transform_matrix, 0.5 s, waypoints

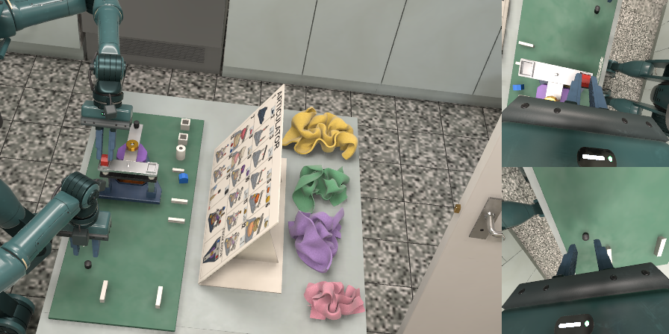R 391 -219 73, 0 0 -100, 100 1 0, 32. L 396 2 148, 0 -46 -89, -100 -1 0, 15. Base. Camera 672 -1226 1543, 4 66 -75, 99 6 10
right matrix: -0.010 1.000 0.003 0.391 1.000 0.010 -0.003 -0.219 -0.003 0.003 -1.000 0.073; gripper: 0.032
left matrix: 0.009 -1.000 0.003 0.396 -0.890 -0.010 -0.456 0.002 0.456 0.001 -0.890 0.148; gripper: 0.015
base: 0.000 0.000 0.000

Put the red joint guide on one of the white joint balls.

right matrix: -0.010 1.000 0.003 0.391 1.000 0.010 -0.004 -0.219 -0.004 0.003 -1.000 0.072
left matrix: 0.010 -1.000 0.002 0.395 -0.890 -0.010 -0.455 0.002 0.455 0.002 -0.891 0.141; gripper: 0.000
